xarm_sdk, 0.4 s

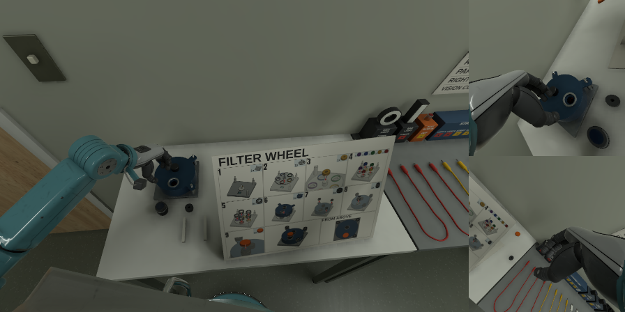R 467 -438 343, 0 0 -100, 92 39 0, 34, tips 15 22 125, 24 72 125, 6 71 125. L 423 292 94, 0 0 -100, -98 19 0, 36, tips 15 -22 124, 24 -72 125, 6 -73 125. Base. Head 10 52. Camera 121 13 619, 60 11 -79, 18 -98 0
right.set_servo_cartesian([467.5, -438.3, 343.2, 179.8, -0.2, 112.8])
right.set_gripper_position(305)
right.move_thumb(15.2, 22.0, 124.6)
right.move_index(24.2, 71.7, 125.5)
right.move_middle(6.1, 71.2, 125.2)
left.set_servo_cartesian([423.0, 291.5, 93.9, -179.9, 0.2, -101.1])
left.set_gripper_position(317)
left.move_thumb(15.0, -21.8, 124.0)
left.move_index(24.1, -72.4, 125.1)
left.move_middle(6.1, -72.8, 125.3)
base.move(0.0, 0.0, 0.0)
head.move(10.3, 52.1)

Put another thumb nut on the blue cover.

right.set_servo_cartesian([467.5, -438.3, 343.1, 179.8, -0.1, 112.7])
right.move_thumb(15.4, 22.1, 124.3)
right.move_index(23.8, 71.6, 125.2)
right.move_middle(6.2, 71.0, 125.2)
left.set_servo_cartesian([372.9, 255.9, 86.2, -180.3, -0.3, -133.1])
left.set_gripper_position(318)
left.move_thumb(15.1, -21.5, 124.0)
left.move_index(24.1, -72.5, 125.1)
left.move_middle(6.1, -72.4, 124.5)
